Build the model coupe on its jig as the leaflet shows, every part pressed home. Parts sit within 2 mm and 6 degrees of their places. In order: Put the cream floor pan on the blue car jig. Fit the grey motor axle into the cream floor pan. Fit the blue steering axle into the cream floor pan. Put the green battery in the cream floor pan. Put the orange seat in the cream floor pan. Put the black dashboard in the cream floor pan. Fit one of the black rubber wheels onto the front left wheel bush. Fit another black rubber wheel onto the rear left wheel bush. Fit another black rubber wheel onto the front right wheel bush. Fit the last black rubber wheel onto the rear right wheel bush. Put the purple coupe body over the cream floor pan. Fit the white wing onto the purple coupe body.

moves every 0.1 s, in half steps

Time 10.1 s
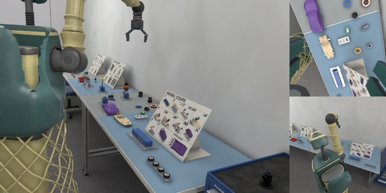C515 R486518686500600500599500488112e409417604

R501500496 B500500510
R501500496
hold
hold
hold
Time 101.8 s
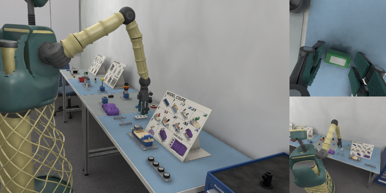C515 R506648688500600500540500408054e469476670

R498516499
R498508499
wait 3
R500498500
hold
hold
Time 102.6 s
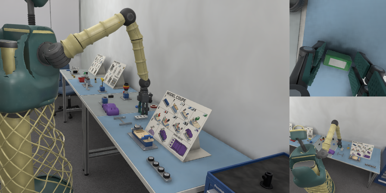C515 R506649688500600500540500408054e470478671

hold
R498500500500500500479
hold
hold
R500498500
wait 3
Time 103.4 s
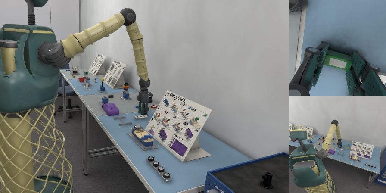C515 R506649688500600500540500408043e471478671

R498476499
R496450499
R493430496
R489422488498502500500
R492436473498512500500
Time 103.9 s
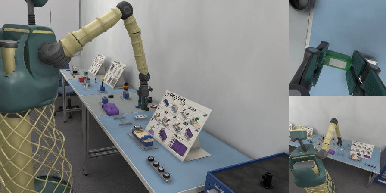C515 R505636687500600501539500408043e464466667

R492458457500522500500
R492476438500528500500
R489484429498532500500
R485488426498532500500
R483488428500530500500
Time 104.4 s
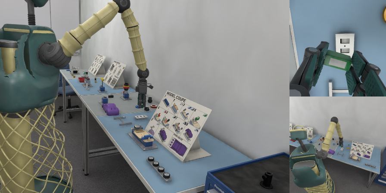C515 R502628670500600500514500401043e461458658

R486488429500530500500
R487490427498532500500
R488490425498532500500
R488490425500532500500
R487490425500532500500
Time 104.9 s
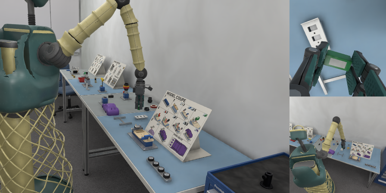C515 R499626649500600501483501401043e461454645

R487490427498532500500
R485488427498530500500
R486486429500530500500
R487488427500532500500
R493490426498532500500
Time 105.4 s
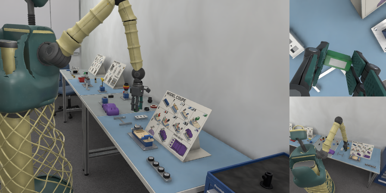C515 R495623629501600501454501411043e460450632

R503496425498532500500
R511500425498530500500
R513500423500530500500
R512500421500532498500
R511500424498532499500
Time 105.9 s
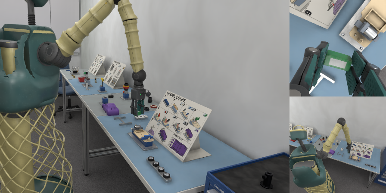C515 R497622609500600501432501427043e461450619

R509502426498532500500
R512502427500532500500
R513504425500530498500
R512514436500524498500
R511524450498516500500
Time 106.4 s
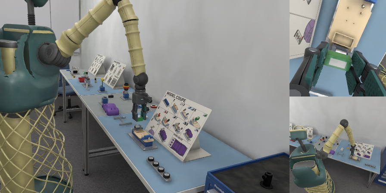C515 R501624587501600501412502452043e464454608

R506532472498508500500
R505532486
R501518494
R498504499
hold
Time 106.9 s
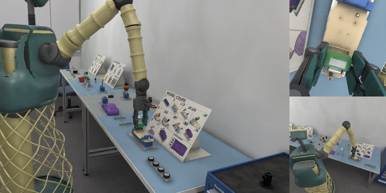C515 R503631582501600500411501455043e468459604

hold
hold
hold
hold
hold
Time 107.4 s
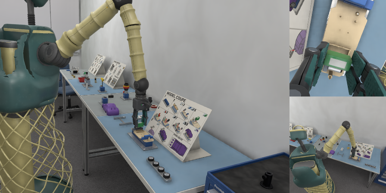C515 R502630583501600500411501455043e468459604

hold
hold
R498502500
R500508500
R500512500
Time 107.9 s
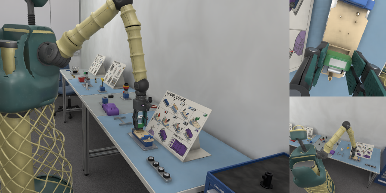C515 R502632583501600500411501455043e469460604

R502514500
R500514500
R498512500
R497510503
R497508503
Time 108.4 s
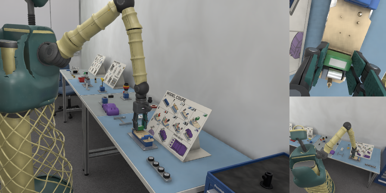C515 R503636582501600500411501455043e471463602

R498504500
R500502500
hold
hold
hold
hold
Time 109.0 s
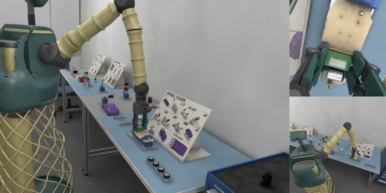C515 R503637583501600500411501455043e471464602

R498498500500502502500
hold
R498500500
hold
R498502500
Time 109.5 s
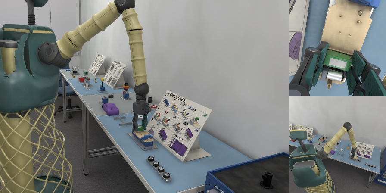C515 R502637582500600500410500456043e472464602

R498502500
R498502500
R498502500
hold
R500502500
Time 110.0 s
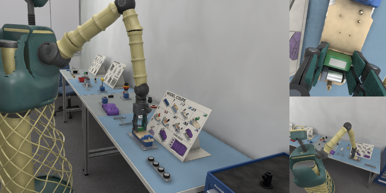C515 R502638583500600500410500456043e472465602

hold
R498502500
R498504500
R498506500
R498498500
hold
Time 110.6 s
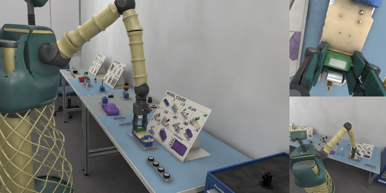C515 R502638582500600500410500456043e472465602

hold
hold
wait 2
R500500500
R500504500
R498508500
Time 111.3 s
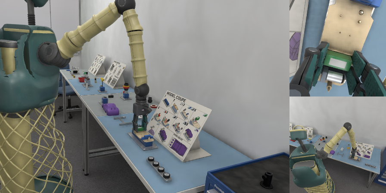C515 R502638582500600500410500456043e472465602

R498510500
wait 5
R498512500
hold
R498510500
hold
hold
hold
